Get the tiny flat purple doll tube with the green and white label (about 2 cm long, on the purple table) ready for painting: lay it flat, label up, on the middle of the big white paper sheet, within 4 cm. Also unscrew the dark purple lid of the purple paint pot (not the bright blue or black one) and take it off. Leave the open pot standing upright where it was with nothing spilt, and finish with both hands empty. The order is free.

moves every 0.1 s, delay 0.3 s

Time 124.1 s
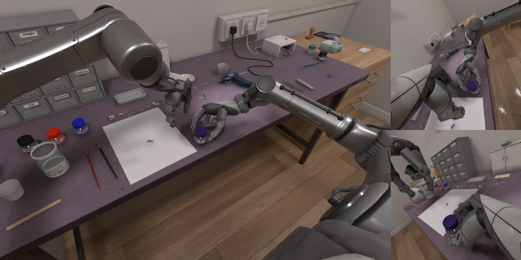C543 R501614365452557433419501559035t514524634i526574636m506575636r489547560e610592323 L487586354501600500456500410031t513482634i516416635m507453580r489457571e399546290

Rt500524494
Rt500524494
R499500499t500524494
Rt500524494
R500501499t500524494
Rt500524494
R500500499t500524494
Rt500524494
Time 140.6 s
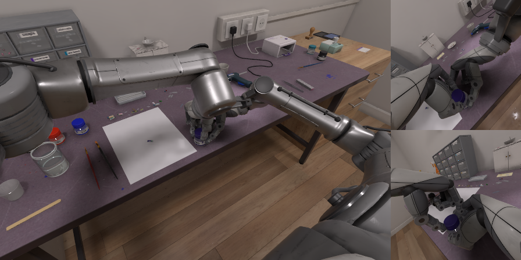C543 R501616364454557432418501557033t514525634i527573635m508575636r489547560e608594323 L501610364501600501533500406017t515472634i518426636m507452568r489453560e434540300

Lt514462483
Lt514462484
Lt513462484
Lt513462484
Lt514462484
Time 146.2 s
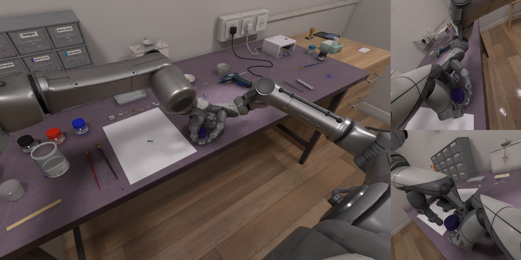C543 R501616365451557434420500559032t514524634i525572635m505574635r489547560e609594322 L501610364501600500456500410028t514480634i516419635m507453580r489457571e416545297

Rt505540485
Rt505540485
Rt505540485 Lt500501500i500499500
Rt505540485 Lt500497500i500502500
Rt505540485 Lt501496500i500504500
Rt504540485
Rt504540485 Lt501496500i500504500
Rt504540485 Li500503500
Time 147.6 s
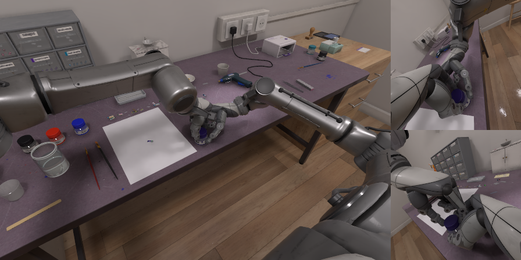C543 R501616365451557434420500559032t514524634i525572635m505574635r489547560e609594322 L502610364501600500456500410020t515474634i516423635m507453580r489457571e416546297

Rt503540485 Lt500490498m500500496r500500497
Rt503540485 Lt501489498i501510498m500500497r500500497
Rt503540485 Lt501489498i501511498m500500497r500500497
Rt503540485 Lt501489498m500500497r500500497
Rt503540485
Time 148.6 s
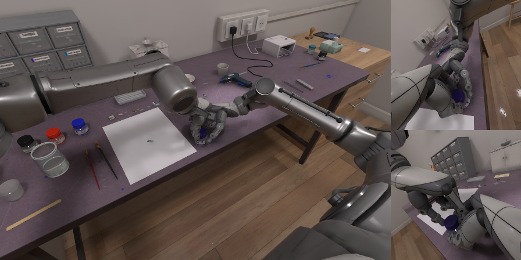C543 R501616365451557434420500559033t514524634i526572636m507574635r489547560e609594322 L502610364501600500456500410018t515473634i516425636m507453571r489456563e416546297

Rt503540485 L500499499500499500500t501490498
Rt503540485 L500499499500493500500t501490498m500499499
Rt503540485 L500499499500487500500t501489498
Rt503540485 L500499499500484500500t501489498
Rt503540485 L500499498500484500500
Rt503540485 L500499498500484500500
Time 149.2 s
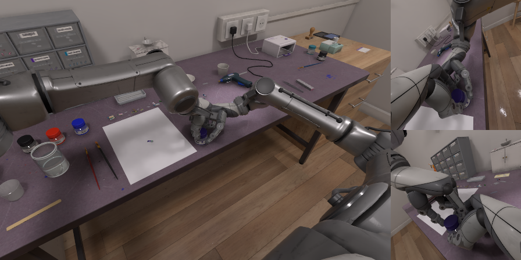C543 R501616365451557434420500559033t514524634i526572636m507574635r489547560e609594322 L502610364501600500462500408019t515473634i516425636m507451568r489454561e417545297

Rt503540485 L500499499500484500500
Rt503540485 L500499499500483500500
Rt503540485 L500499499500483501500
Rt503540485 L500499499500485501500
Rt503540485 L500499499501491500500
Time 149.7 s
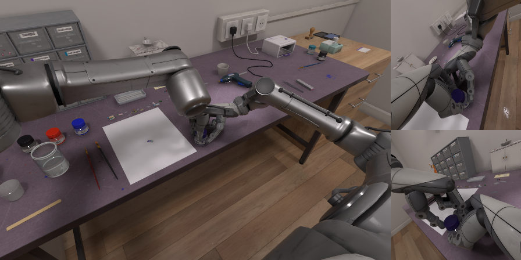C543 R501616365452557434419500559033t514524634i526572636m507574635r489547560e609594322 L502610364502600500490500401019t515473634i516425636m507451567r489454561e422541298

Rt503540485 L499499499
Rt503540485
Rt503540485 L499499499500500501500
Rt503540485 L500499499
Rt503540485
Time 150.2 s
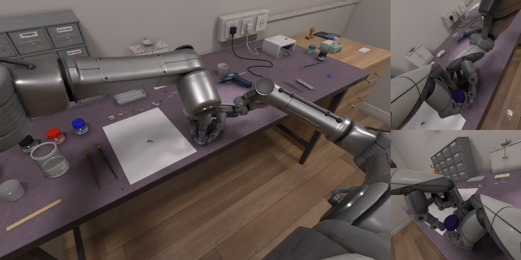C543 R501616365452557434419500559033t514524634i526572636m507574635r489547560e609594322 L501610364502600500507500400019t515473634i516425636m507451567r489454561e427538299

Rt503540485 Lt501492498i501507498e504495500
Rt503540485 Lt500498500i500502500
Rt503540485 Lt500501500i500499500
Rt503540485
Rt503540485 Lt500501500i500499500
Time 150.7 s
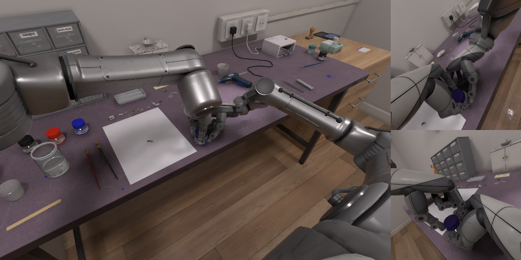C543 R501616365452557434419500559033t514524634i526572636m507574635r489547560e609594322 L501610364501600500507500400019t515473634i516425635m507451567r489454561e428537299

Rt503540485 Li500499500
Rt503540485 Lt500503500i500496500
Rt503540485 Lt499505500i500494500m500501504r500501503
Rt503540485 Lt500504500i500493500m500501506r500501506
Rt503540485 Lt500502500m500500506r500501506
Rt502540485 Li499494500m500500507r500501506
Rt502540485 Lm500500506r500502505
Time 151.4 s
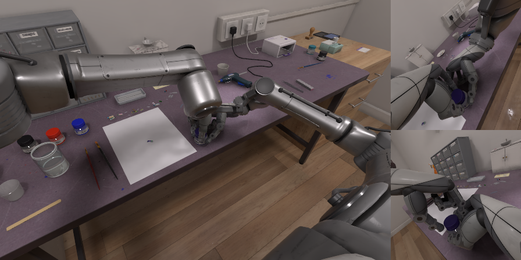C543 R501616365451557434419500559033t514524634i526572636m507574635r489547560e609594322 L501610364501600500507500400026t514479634i517422636m507452570r489454562e428537299

R500500498500499500500t502540485 L499499499500501500500m500501505
R500500498500498500500t502540485 L499499499500503500500
R499500498500496500500t502540485 L499499500500506500500i500495500r500500501
R499500498501494500500t502540485 L499498500500511500500
R499500498501492500500t502540485 L499498500500514500500
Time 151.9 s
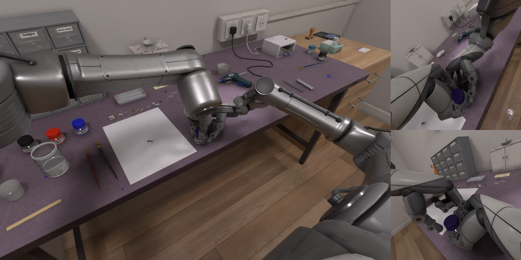C543 R501616365452557433419501559033t514524634i526572636m507574635r489547560e609594323 L501610364501600500506500400027t514479634i516420635m507453579r489457571e428537298

R498500498500492499500t502540485 L499499499500515499500m500500501
R498500498500492499500t502540485 L500499498500515499500i499500500
R498500498500491500500t502540485 L500499498500515499500i500503500
R499500498500491500500t502540485 L500499499500515500500i500504500
R498500498500491500500t502540485 L499499499500515500500
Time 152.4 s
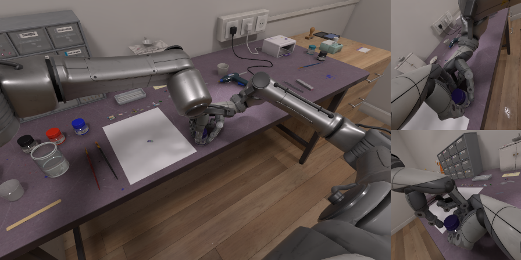C543 R501616365460557428413501550033t514524634i526572636m507574635r489547560e605595326 L501610364501600500485500401029t514480634i516415635m507453580r489457571e423538298

R498500499500492500500t502540485 L500499499500515499500
R498500499500492500500t502540485 L499499499500515499500
R499500498500492500500t502540485 L499500499500515500500
R499500498501493499500t502540485 L499499499500512500500
R499500498501495499500t502540485 L500499498500508499500
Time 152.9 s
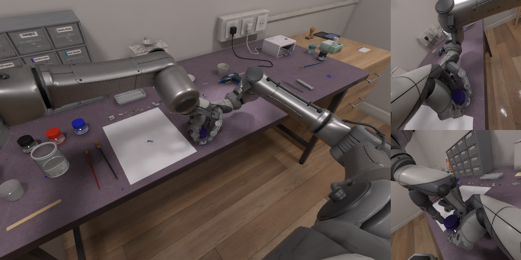C543 R501616365470557423407500537033t514524634i526572636m507574635r489547560e599596331 L502610364501600500459500409028t514480634i516419635m507453580r489457571e418542297

R499500498500497499500t502540485 L500498498500504499500
Rt502540485
Rt502540485
R500500498t502540485
Rt502540485m499479491 Lt500498500i500502500
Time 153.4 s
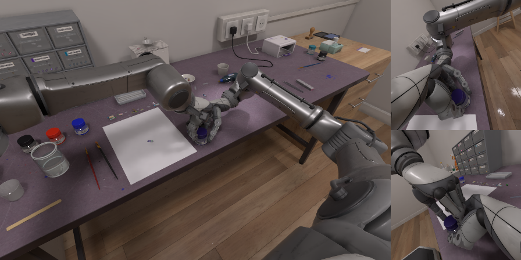C543 R501616364477557421404501528032t514524634i526572636m507574635r489547560e596596334 L502610364501600499445500416028t514480634i516419635m507453580r489457571e415547296

Rt502540485 Lt501496500i500505500
Rt502540485 Lt501496500i500505500
Rt502540485 Lt501496500i500505500
Rt502540485 Lt501496500i500505500
Rt502540485 Lt501496500i500501500
Rt502540485 Lt500497499i501505499m500500499
Rt502540485 Lt500491498i501511497m500500497r500500497
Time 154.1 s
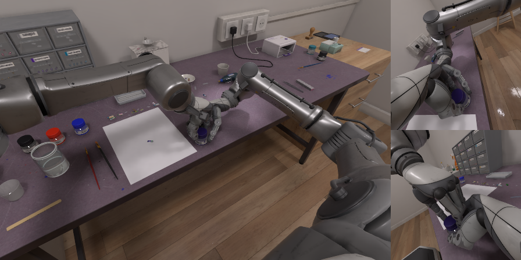C543 R501616364477557421404501528032t514524634i526572636m506574635r489547560e595596334 L502610364501600499446500416021t514475634i516423636m507453580r489457571e415547296

Rt502540485 Lt501486496i502517495m500500496
Rt502540485 Lt501486497i502516496r500500497
Rt502540485 Lt501485496i502516496m500500497r500500497
Rt502540485 Lt501485496m500500497r500500497e500512501
Rt501540484e498501501 L500499498t501485496m500500497r500500497e500520500
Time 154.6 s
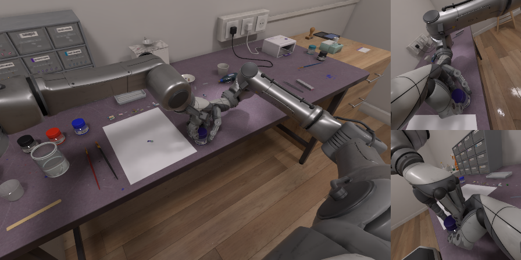C543 R501616364477557421404501528032t514524634i526572636m506574635r489547560e595596334 L502610364501600499446500416018t515473634i516426635m507453578r489457569e415547296

Rt501540485 Lt501486497m500500497r500499497e500520500
Rt501540485 L500499499500496500500t500486497m500500497r500499497
Rt501540485 L500499499500491500500t500486497m500500497r500499497
Rt501540485 L500498499500486500500t500486496m500500497
Rt501540485e498501500 L500498498500482501500t500485496m500499497r500499498e510492503
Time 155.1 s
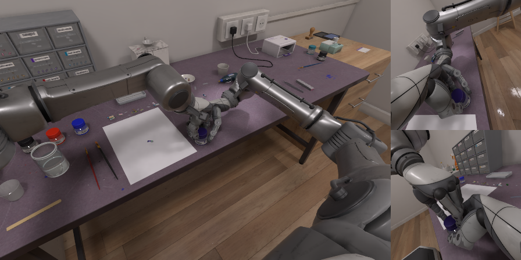C543 R501615364477557421404501528032t514524634i526572636m506574635r489547560e596596334 L502610364502600499446500416018t515473634i516425635m507453573r489456565e414552296

Rt501540485 L500498499500480501500t500485496
Rt501540485 L500498499500480500500t500485497r500499499
Rt501540485 L500498499501480500500t500485497r500499499
Rt501540485 L500498499501480500500t500485496
Rt501540485 L500498499500480501500t500485496
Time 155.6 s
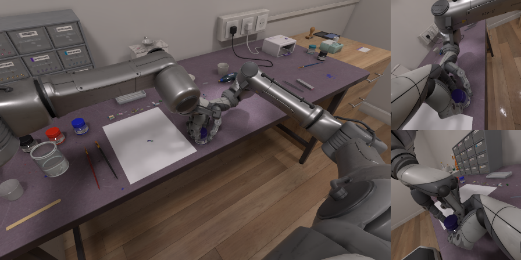C543 R501615364477557421404501528032t514524634i526572636m506574635r489547560e595596334 L501610364501600499468500405018t515473634i516426635m507452568r489455561e417548297

Rt501540485 L501498499500480501500t500485496
Rt501540485 L501498499500480501500t500485496
Rt501540485 L500498499500480500500t500485496
Rt501540485 L500498499500480500500t500485496e520502503
Rt501540485 L500498499500480501500t500485496e521506503
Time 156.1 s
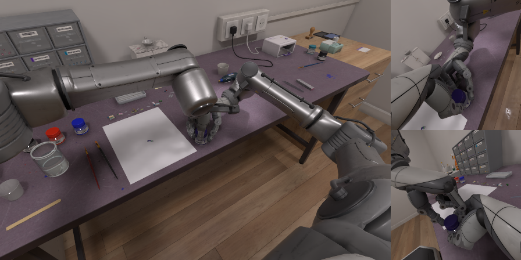C543 R501615364477557421404501528032t514524634i526572636m506574635r489547560e595596334 L501610364502600500503500400019t515474634i516426635m507452568r489454560e425544299

Rt501540485 L501498499500480501500t500484496
Rt501540485 L500498499500481501500t500484497
Rt501540484 L500498499501484500500t500484497
Rt500540485 L500498499501489500500t500484496
Rt500540485 L499498499500494500500t501484496
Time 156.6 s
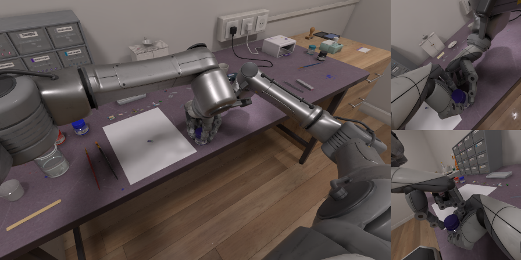C543 R501616364477557421404501528032t514524634i526572636m506574635r489547560e595596334 L501610364502600500537500407019t515474634i516427635m507452568r489454560e434545300

Rt500540485 Lt501484496i502514496
Rt500540485 Lt501484496
Rt500540485 Lt501484496
Rt500540485 Lt500489498i500510498
Rt500540485 L500498499t500497499i500503499
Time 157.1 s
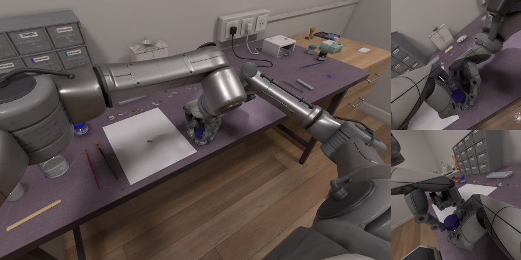C543 R501616364478557421404501528033t514524634i526572635m506574635r489547560e595596334 L501610364502600500552500415018t515474634i517427635m507452568r489454560e439544300

Rt500540485 Lt500501500i500499500
Rt500540485
Rt500540485 Lt500501500i500499500
Rt500540485 Li500499500
Rt500540485m500480492 Lt500503500i500496500
Rt500540485 Lt500504500i500494500
Rt500540485
Rt500540484 Li500494500
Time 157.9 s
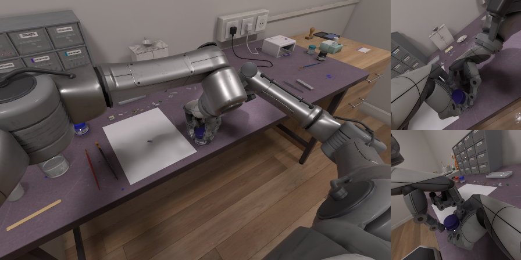C543 R501616364478557421404501528032t514524634i526572635m506574635r489547560e595596334 L501610364502600501552500415021t514476634i517425636m507452568r489454560e439544300

Rt500540484 Li499494499
Rt500540484 Li499493499
Rt500540485
Rt500540485 L498498500500504500500i499493500e499495500
Rt500540485 L498498500500509500500i499493501e497489500
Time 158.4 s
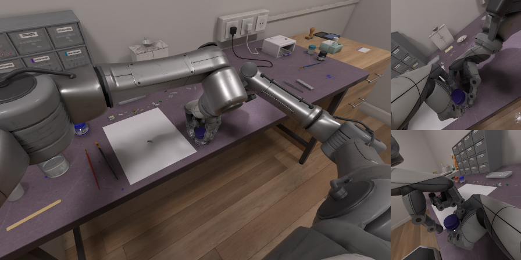C543 R501616365478557421404501528032t514524634i526572636m507574635r489547560e595596334 L502610364502600501553500415026t514479634i518423635m507452568r489454560e439544300

Rt500540484 L498498500501514500500i499493501e491483498
Rt500540484 L498498500501518500500i500492501
Rt500540485 L498498500500520500500
Rt500539485i497482494m499479491 L499500499499520500500
Rt500539485 L500500499500520500500i500497500
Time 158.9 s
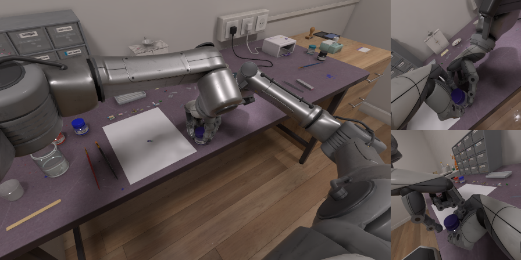C543 R501616365477556421404501528032t514525634i526572636m507574635r489547560e595596334 L502610364501600501540501408027t514480634i517421635m507452568r489454560e437540300

Rt500539485 L499500498500520499500
Rt500539485 L499500498500520499500i500504500m500501503r500501503
Rt499539485 L499499499500520499500m500501506r500501506
Rt499539485 L500499498500521500500m500500506r500501506
Rt499539485 L500500498500520500500t500499500i499502500m499500507r500501506
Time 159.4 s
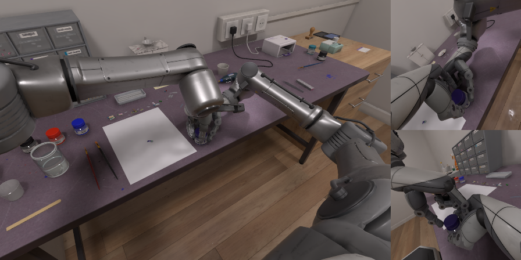C543 R501616364477557421404501528032t514525634i526572636m506575635r489547560e595596334 L501610364501600500506500400030t514480634i517415635m507452568r489454560e428539299

Rt499539485 L500500498500520499500m499500506r500501505
Rt499539485 L499499499500520499500r500501504
Rt499539485 L499500499500520499500m500500502
Rt499539485 L499500499500519500500m500500501r500501501
Rt499539485 L499499499500515500500m500500501
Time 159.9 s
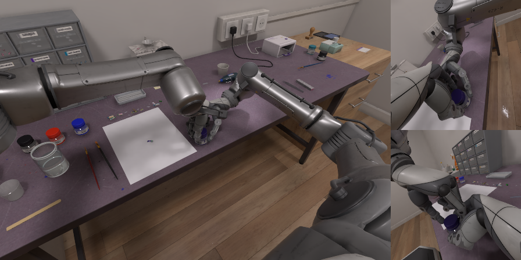C543 R501616364477557421404501528032t514525634i526572636m506575635r489547560e595596334 L502610364501600500470500405027t514479634i516419635m506453578r489456569e420542297

Rt499539485 L499498499500511499500r500500501
Rt499539485 L500499498500506499500
Rt499539485
Rt499539485
Rt499539485
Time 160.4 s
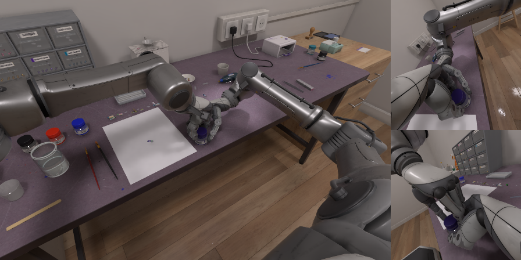C543 R501616364477557421404501528032t514525634i526572636m506575635r489547560e595596334 L501610364501600500446500416027t514479634i516419635m507453580r489457571e415548296

Rt499539485 Lt500498500i500502500
Rt499539485 Lt501495500i500505500
Rt499539485 Lt501492500i500505500
Rt499539485 Lt501496500i500505500
Rt499539485 Lt500501500i500501500
Rt499539485 Lt500491498i501512497m500500499r500500498
Rt499539485 Lt502480495i503522494m500500497r500500497
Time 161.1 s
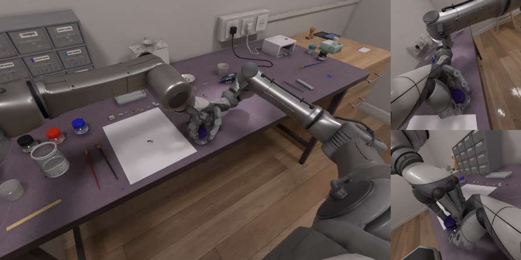C543 R501616364477557421404501528032t514525634i526572636m506575635r489547560e595596334 L502610364501600500445500416020t515474634i516423636m507453580r489456572e414549296

Rt499539485 Lt503472491i504528490m500500496r500500497
Rt499539485 Lt502473491i504527491r500500497
Rt499539485e498501501 Lt502473491i504527491m500500497r500500497e501511500
Rt499539485 Lt502473491m500500497r500500497e501520500
Rt499539485 L500499498500499500500t502474492m500500497r500500497e501520500
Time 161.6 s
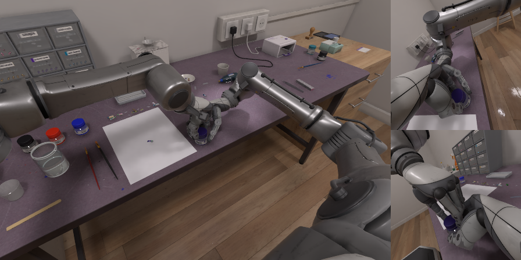C543 R501616364477557421404501528032t514525634i526572635m506574635r489547560e595596334 L502610364501600500445501416017t515472634i517426635m507453576r489456569e414549296

Rt499539485 L500499498500496500500t502474492m500500497r500499497e504512501
Rt499539485 L501499498500491500500t502474492m500500497r500499497e506501502
Rt499540485 L500498499500486500500t502473492m500500497r500499497
Rt498540485 L500498499500482500500t502473491m500499497
Rt498540485 L500498499500480500500t502473491r500499498
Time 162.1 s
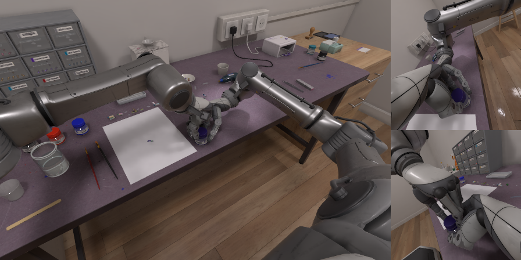C543 R501616364477557421404501528032t514524634i526571635m506574635r489547560e596596334 L501610364501600500449500414017t515472634i517426635m507453572r489456564e414555296

Rt498540485 L501498499500480500500t502473491m500499498
Rt498540485 L501498499500480500500t502473491r500498499
Rt498540485 L501498499500480500500t502473491
Rt498540485 L500498499501480501500t503473491
Rt498540485 L501498499501479501500t503473491
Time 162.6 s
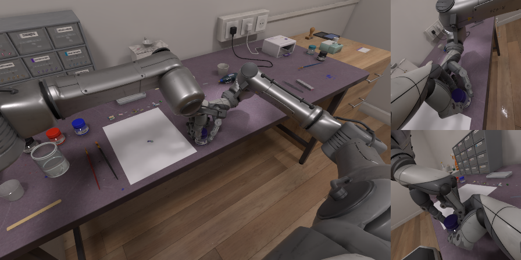C543 R501616364477557421404501528032t514524634i526571635m506574635r489547560e595596334 L501610364502600500478500402017t515472634i517426635m507452568r489454560e418550297

Rt498540485 L500498499500479501500t503473491
Rt498540485 L500498500500479500500t503473491
Rt498540485 L500498500500480500500t503473491
Rt498540485 L501498499501480500500t503473491e524487502
Rt498540485 L500498499501480501500t503473491e526483501
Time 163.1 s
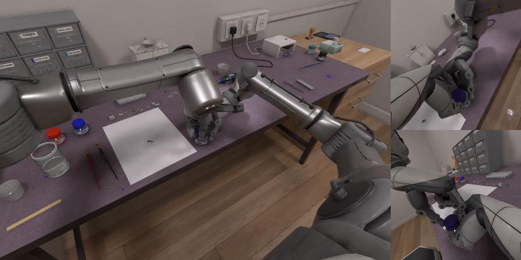C543 R501616364477557421404501528032t514524634i526571635m506574635r489547560e595596334 L501610364502600500513499401017t515472634i517426635m507452568r489453560e426546299

Rt498540485 L500497500501480501500t503473491
Rt498540485 L500497500500484500500t503473491e519504502
Rt498540485 L500497500500488500500t503473491e512510501
Rt498540485 Lt503473491
Rt498540485 Lt503473491
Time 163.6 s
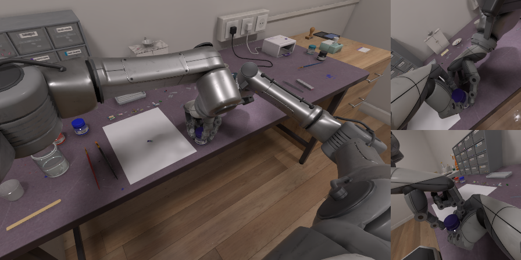C543 R501616364477557421404501528032t514524634i526571635m506574635r489547560e595596334 L501610364501600501546500411017t515472634i518426635m507452568r489453560e436540300

Rt498540485 Lt503473491
Rt498540485 Lt503473491
Rt498540485i497483495 Lt503473491
Rt498540485 Lt503473491
Rt498540485 Lt502481495i501519495
Rt498540485 Lt500494499i500506499
Rt498540485 Lt500501500i500499500
Rt498540485
Rt498540485 Li500499500
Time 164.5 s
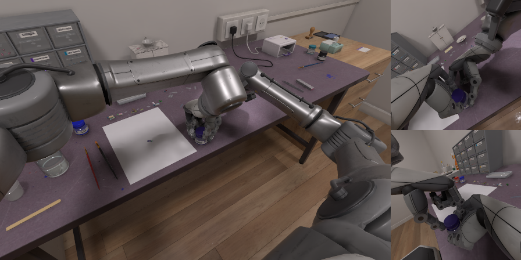C543 R501616364478557421404501528032t514524634i527571635m506574635r489547560e595596334 L501610364501600500552500414018t515472634i518426635m507452568r489453560e439543300

Rt498540485 Lt500500499i500499500
Rt498540485 Lt500502500i500496500
Rt498540485 L499498499500499500500t499505500i499493500m500501504r500502504
Rt498540485 Li498492499m500502507r500501505
Rt498540485 Lt500502500i498491499m500502508r500501506
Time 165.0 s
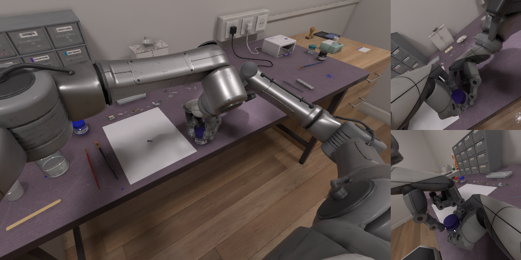C543 R501616364478557421404501528032t514524634i527571635m506574635r489547560e595596334 L501609364501600501552500415021t514476634i518425636m507452568r489453560e439543300

Rt498540485 Li498491499m500500507r500501506
Rt498540485 Li498490500m500499505
Rt498540485 L498498500501500500500m500499504r500502504
Rt498540485 L498498500501504500500i498490500e498496500
Rt498540485 L497498500501508500500i498490500r500501502e495488499
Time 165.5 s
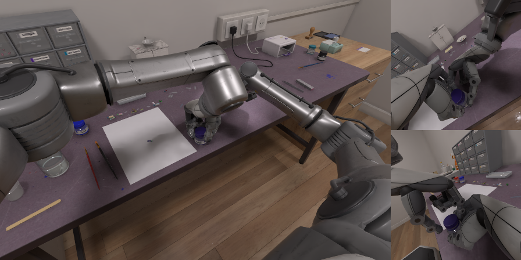C543 R500616365478557421404501528032t514524634i527571635m506574635r489547560e595596334 L502609364501600500552499415026t514479634i517422635m507454577r489455568e439543300

Rt498540485 L497498501500513500500i498490500e492484498
Rt498540485 L498498500500518500500
Rt498540485 L498498500500520500500i499490500
Rt498539485 L498499500500520500500
Rt498540485 L498499500500520500500
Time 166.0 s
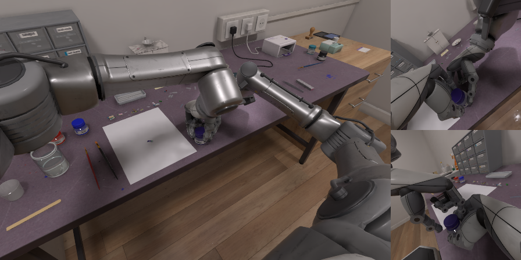C543 R501616365477557421404501528032t514525634i526572635m506574635r489547560e595596334 L502610364501600500540500408027t514479634i516419635m507453580r489457571e437539300

Rt498540485 L499500499500520499500i500497500
Rt498540485 L500500498500520499500i500500501
Rt498540485 L499500498500520499500i501505500
Rt498540485 L499500498500520499500i501508500
Rt498540485i496482494 L499499499500520499500i501507500
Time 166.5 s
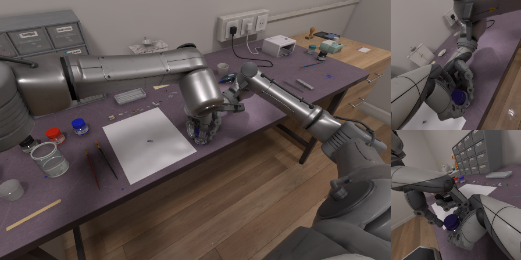C543 R501616364477557421404501528032t514525634i527571635m506574635r489547560e595596334 L502610364501600500506500400032t514479634i515410635m507453580r489457571e428538299

Rt497540485 L500499499500520500500
Rt497540485 L500499499500520500500
Rt497540485i497482494 L500500499500520499500i500501500
Rt497540485 L499500499500519499500
Rt497540485 L499499499500516499500
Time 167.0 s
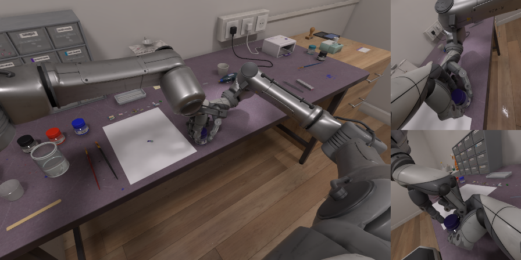C543 R501616364477557421404501528032t514524634i526572635m506574635r489547560e595596334 L502610364501600500471500404027t514479634i516419636m507453580r489457571e420542297

Rt497540485 L499499499500511500500
Rt497540485 L500499498500506500500
Rt497540485
Rt497540485
Rt497540485
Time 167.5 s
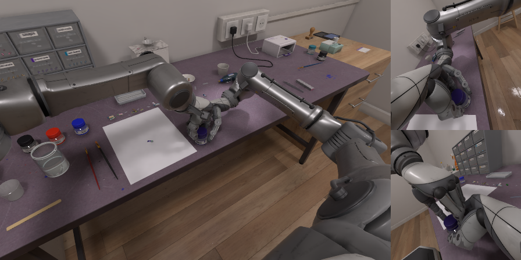C543 R501616364477557421404501528032t514524634i526571635m506574635r489547560e595596334 L502610364501600499446500416027t514479634i516419636m507453580r489457571e415548296

Rt497540485 Lt500499500i500502500
Rt497540485 Lt501496500i500506500
Rt497540485 Lt501492501
Rt497540485 Lt501492501i500506500
Rt497540485 Lt501497500i500501500
Rt497540485 Lt500495498i500508498
Rt497540485 Lt501484495i502518495m500500497r500500497
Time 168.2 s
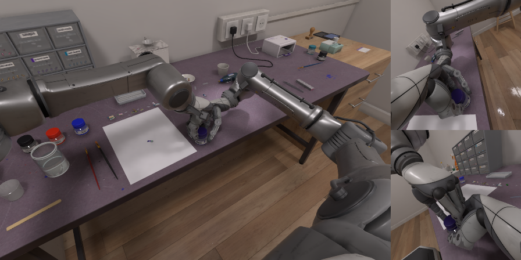C543 R501616364477557421404501528032t514524634i526571635m506574635r489547560e595596334 L502610364501600499445500416020t514474634i516423636m507453580r489457571e415548296

Rt497540485 Lt502474492i504528491
Rt497540485 Lt502473491i504528491m500500496r500500497
Rt497540485 Lt502473491m500500497r500500497e500510500
Rt497540485e497502501 Lt502472491m500500497r500500497e500519500
Rt497540485 L500499499500499500500t502473491m500500497r500500497e499521499
Rt497540485 L500499499500496500500t502473491m500500497r500499497e502512500
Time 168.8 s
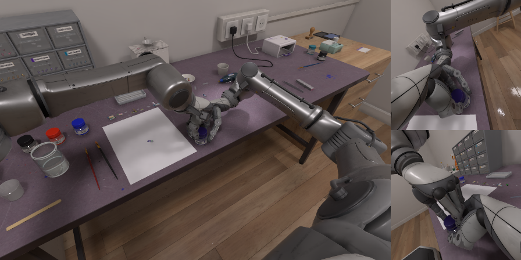C543 R501616364477557421404501528032t514525634i526571635m506574635r489547560e595596334 L502610364501600499445500416017t515472634i516426635m507453576r489457568e415548296

Rt497540485 L500499499500491500500t502473491i505528491m500500497r500499497e504501501
Rt497540485 L500499499500486500500t502473491m500500497r500499497
Rt497540485 L500498499500482500500t502473491m500500497r500499497
Rt497540485 L500498499501480500500t502473491m500499497
Rt497540485 L500498499501480500500t502473491r500499499
